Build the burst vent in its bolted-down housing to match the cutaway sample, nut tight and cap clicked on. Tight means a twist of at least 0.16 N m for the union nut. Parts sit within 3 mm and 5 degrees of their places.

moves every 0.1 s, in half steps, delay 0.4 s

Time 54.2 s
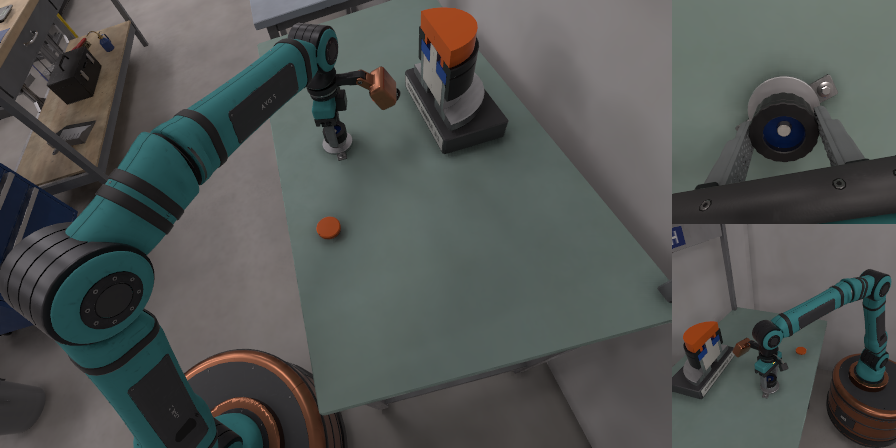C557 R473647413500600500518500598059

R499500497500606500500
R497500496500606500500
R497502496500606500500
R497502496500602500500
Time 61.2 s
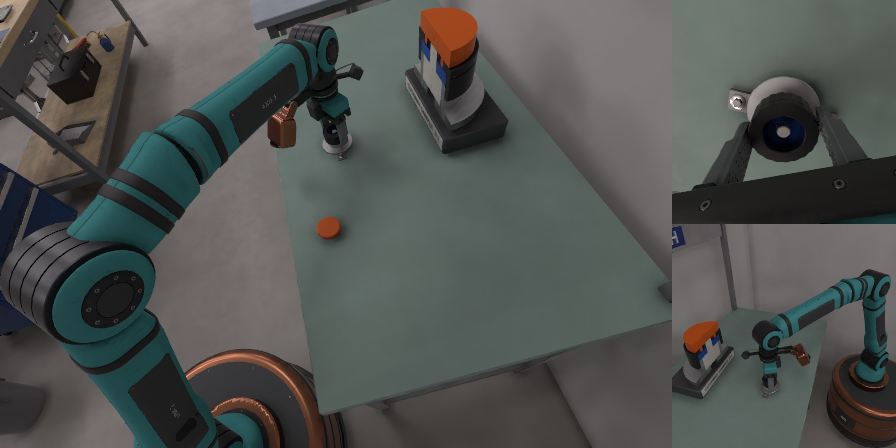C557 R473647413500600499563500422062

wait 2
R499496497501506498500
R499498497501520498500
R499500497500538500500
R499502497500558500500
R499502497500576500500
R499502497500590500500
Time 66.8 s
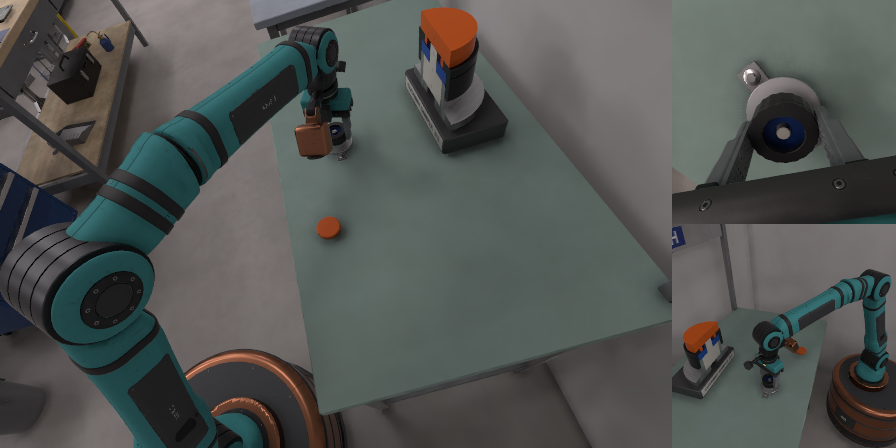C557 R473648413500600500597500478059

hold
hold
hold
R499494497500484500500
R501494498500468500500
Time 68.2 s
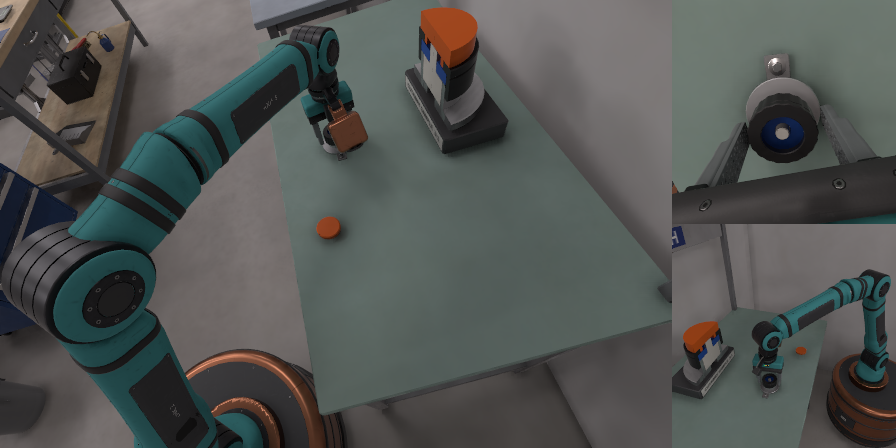C557 R474648413500600499591500541071

R499496497502350501500
R499496497503350499500
R499496497503350499500
R499496497503350499500
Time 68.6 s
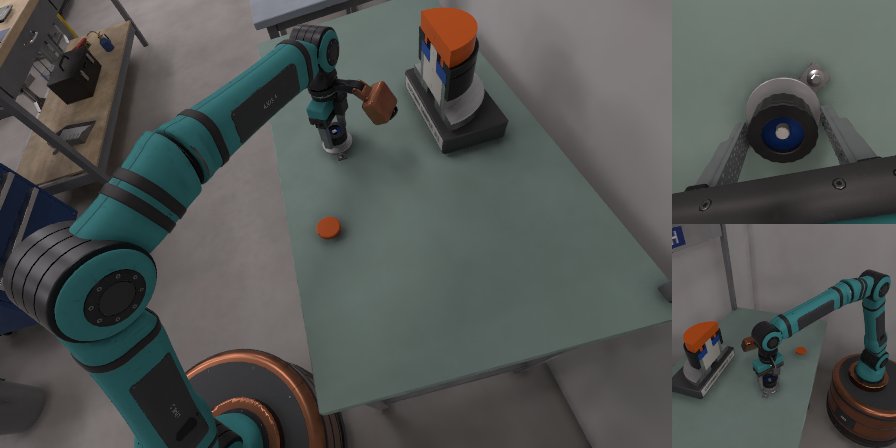C557 R473648413500600499535501594071

R499496497500350500500
R499496497500350500500
R498498499500350500500
R498496499502348501500
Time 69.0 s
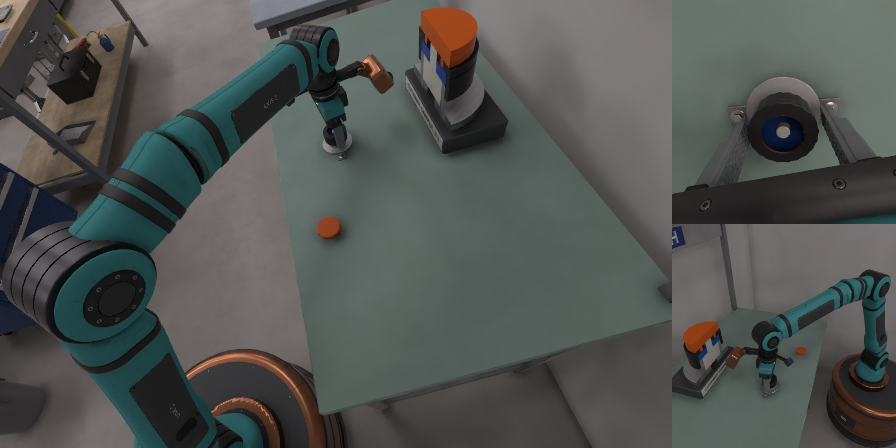C557 R473648413500600500457500590071

R499496497502348501500
R499496497502350501500
R499496497500350500500
R499496497500350500500
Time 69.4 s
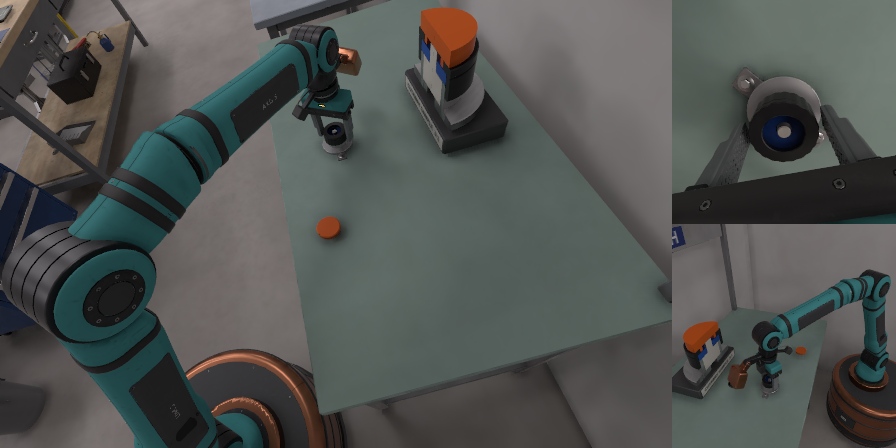C557 R473648413500600500405501532071

R499496497500350500500
R499498497499350502500
R499498497499350502500
R498498499499350502500
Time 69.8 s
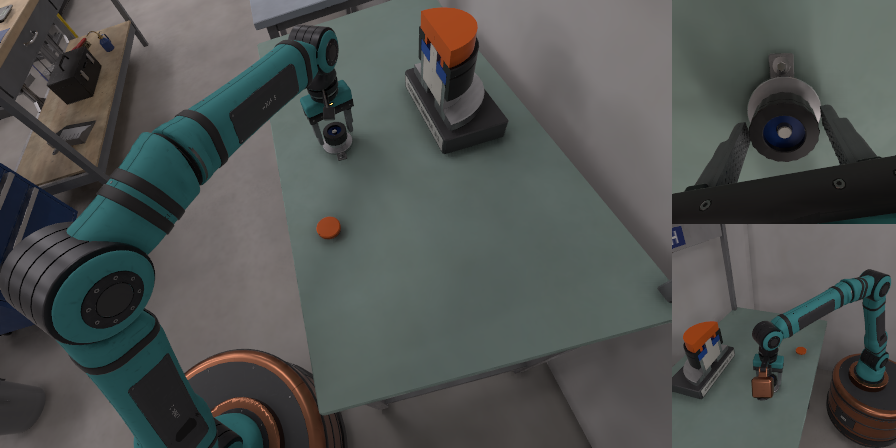C557 R473648413500600500411501454071

R499498497500352500500
R499496497500364500500
R499498497500380500500
R499496497500406500500
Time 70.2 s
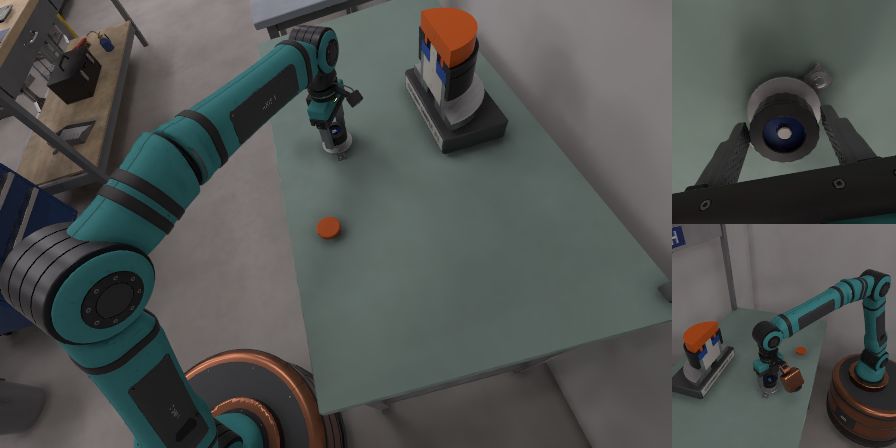C557 R473648413500600500472500404071

R499496497500428500500
R499496497498456499500
hold
hold
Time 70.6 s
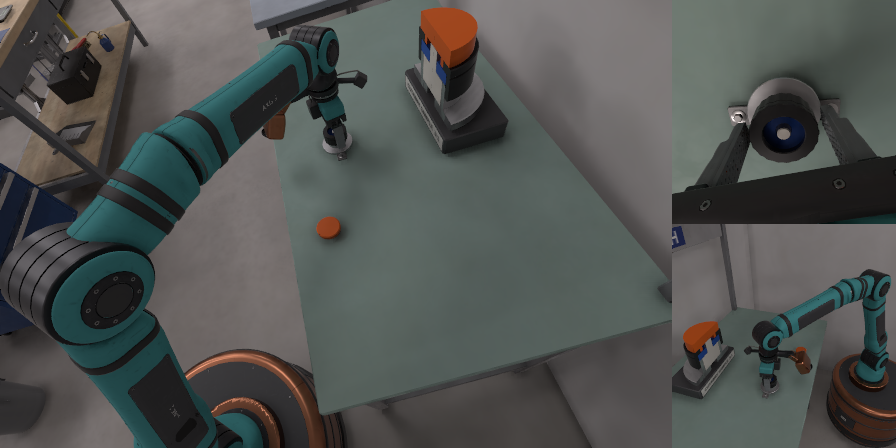C557 R473648413499600500542501409071

R498496499500498500497
R499496497500500500496
hold
R499498497500500500497
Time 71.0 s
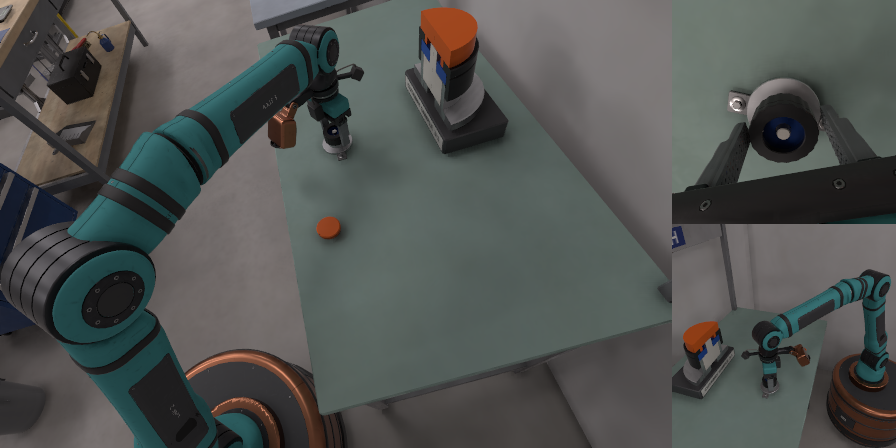C557 R473648413500600500563500422071

hold
R499496497500500500497
R499496497
R499496497500500500497
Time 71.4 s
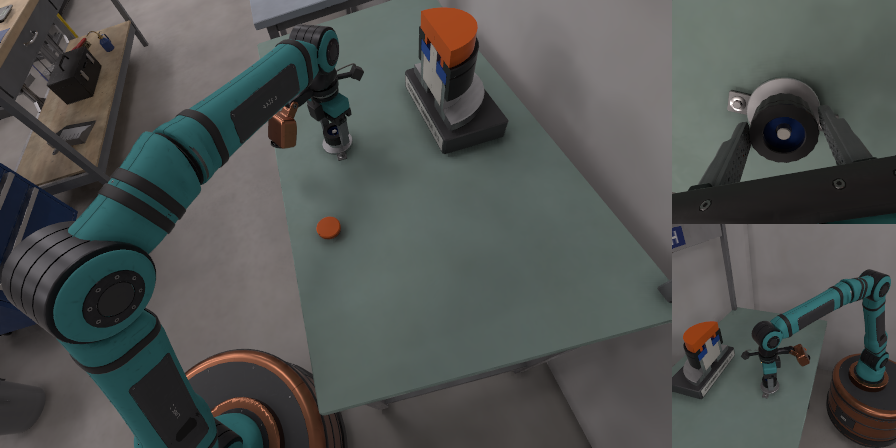C557 R473648413500600499563500422064

hold
hold
hold
hold
R499498497502506501500
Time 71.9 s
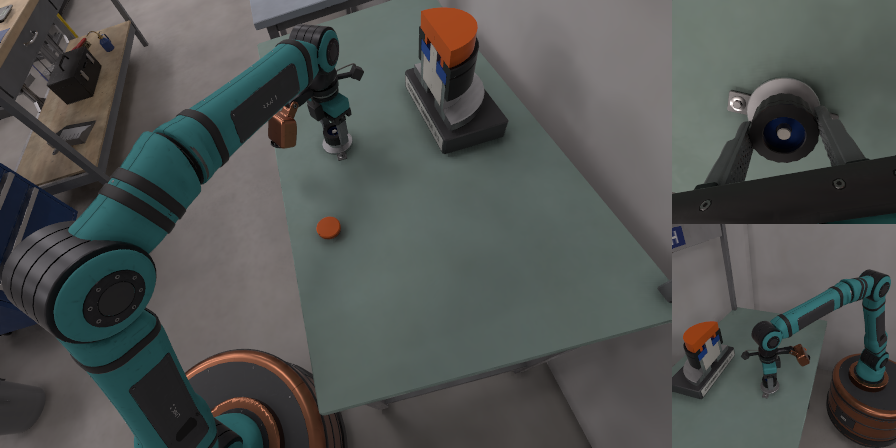C557 R473648413500600499563500422060

R499498497502520501500
R499500497500538500500
R499500497500558500500
R499502497500576500500
R499500497501590498500
R499500497501600498500
R499500497500604500500
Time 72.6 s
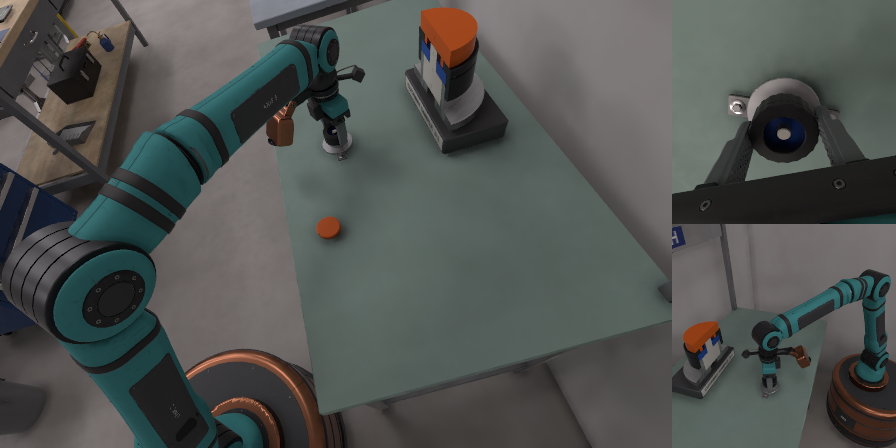C557 R473648413499600500554500416060

R498500499500606500500
R498500499500606500500
R498500499500606500500
R498500499500606500500
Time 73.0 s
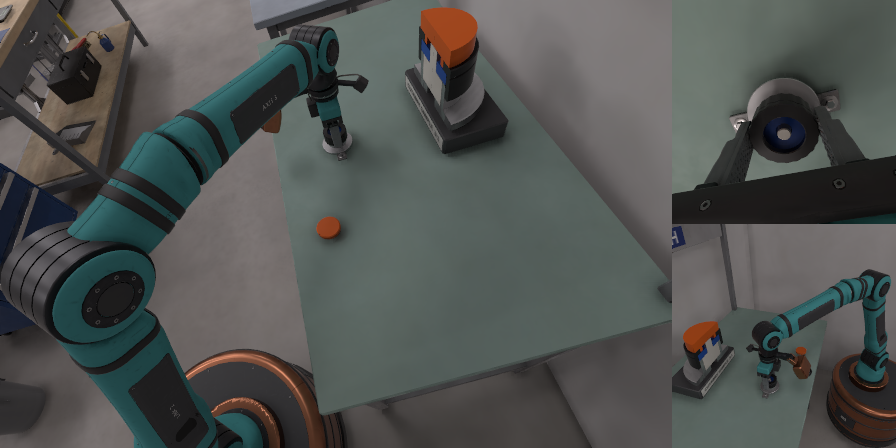C557 R473648413500600500510500401060

R498500499500606500500
R498500499501606498500
R498500499501606498500
R498500499501606498500
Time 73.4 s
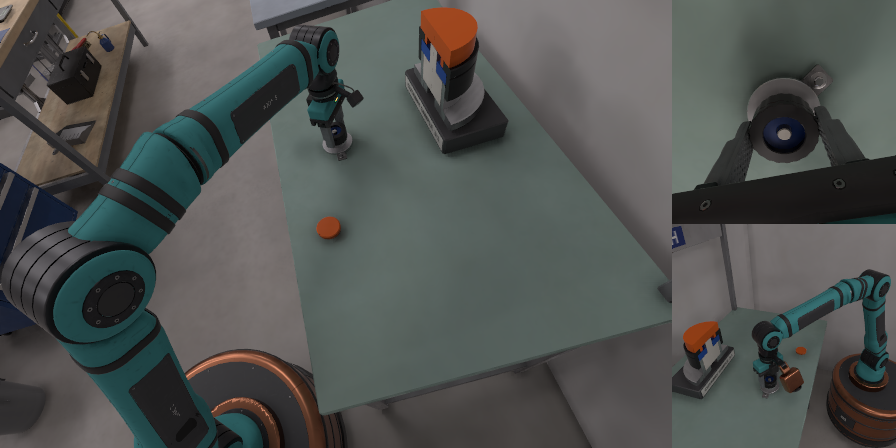C557 R473648413500600500456500410060

R500500500500606500500
R500500500500606500500
R500498500501606498500
R500500500501606498500
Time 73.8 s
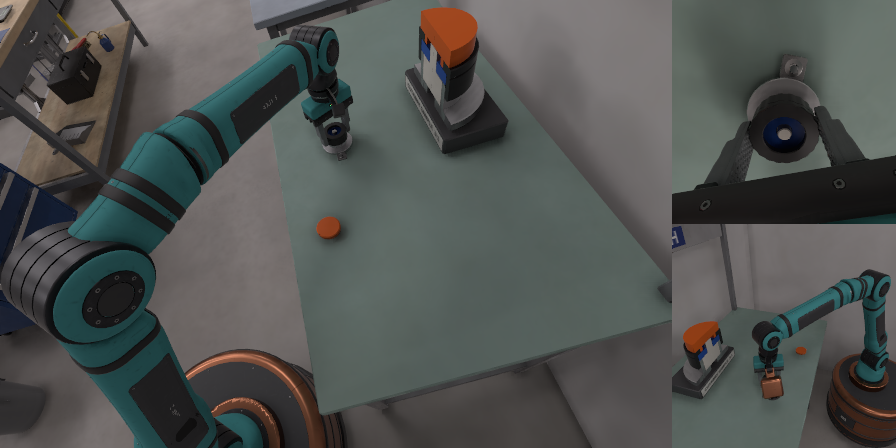C557 R473648413500600500415500448060

R500500500501606498500
R500500500501606498500
R500500500501606498500
R500498500501606498500
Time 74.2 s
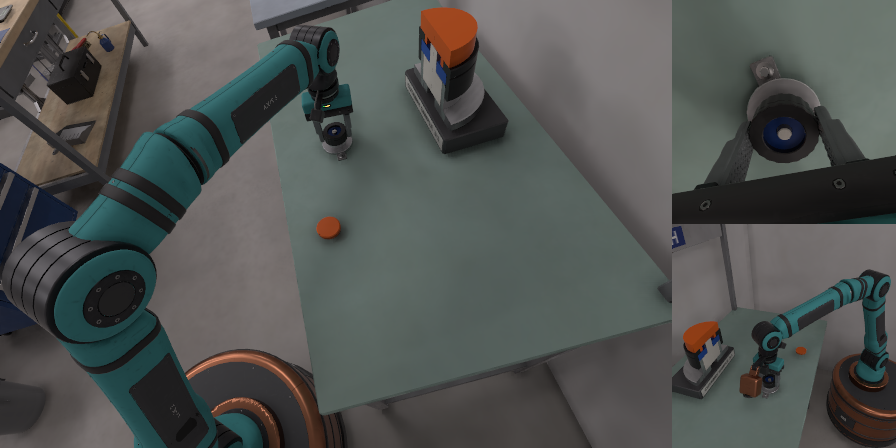C557 R473648413500600499400500501060

R500498500501606498500
R500500500501606498500
R501500498501606498500
R501500498501606498500
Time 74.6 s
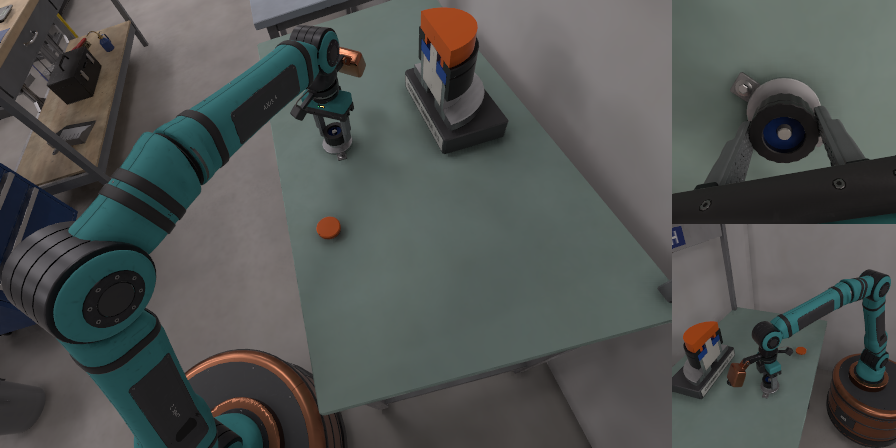C557 R473648413500600500416500554060

R501498498500606500500
R501500498500606500500
R501500498498606499500
R501500498498606499500
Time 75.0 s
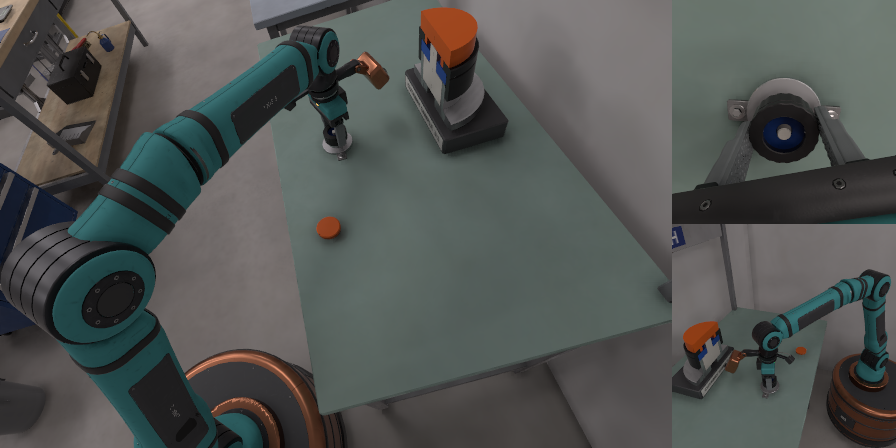C557 R473648413500600500458500591060

R501498498498606499500
R501498498500606500500
R501500498500606500500
R501500498498606499500
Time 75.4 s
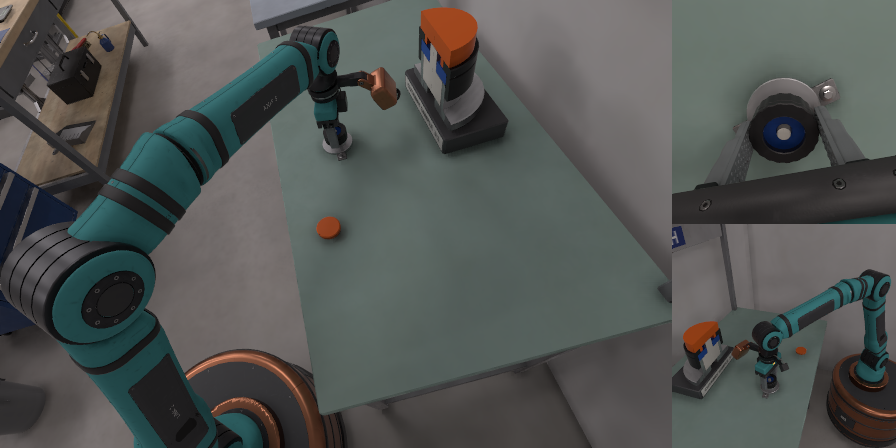C557 R473648413500600500512500599060

R501500498498606499500
R501500498498606499500
R501498498500606500500
R501500498500604500500
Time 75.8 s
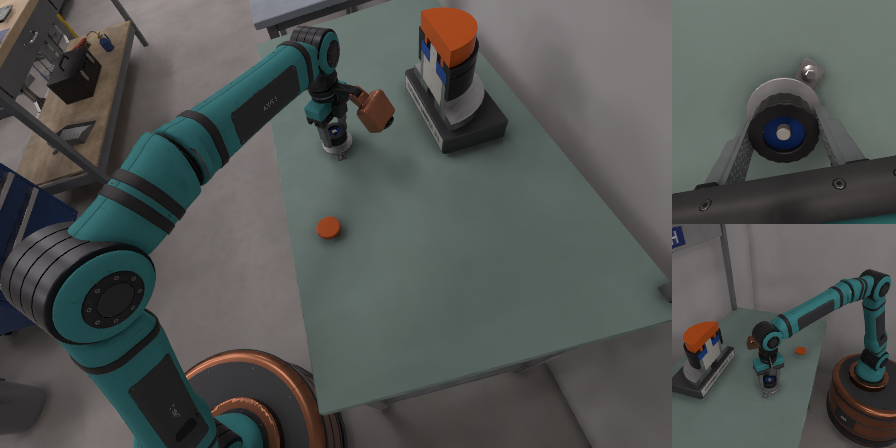C557 R473648413499600500563500577060

R501500498500598500500
R501500498500588500500
R501500498500572500500
R501500498500550500500
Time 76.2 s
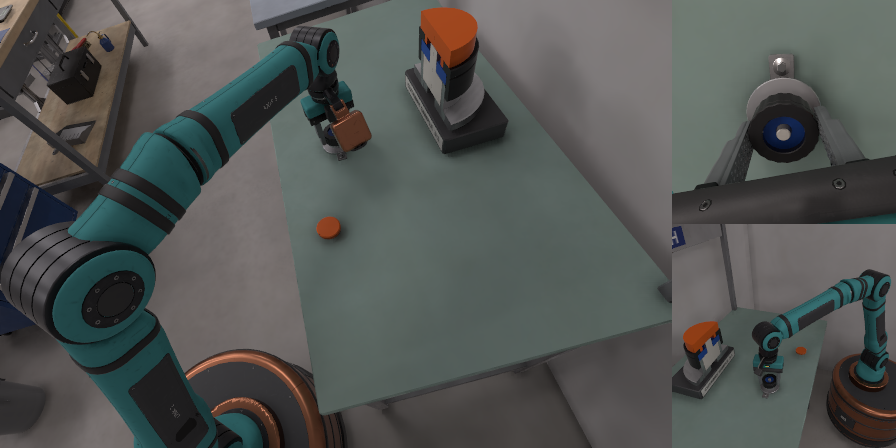C557 R473648413500600500595500532060

R501500498500530500500
hold
hold
hold
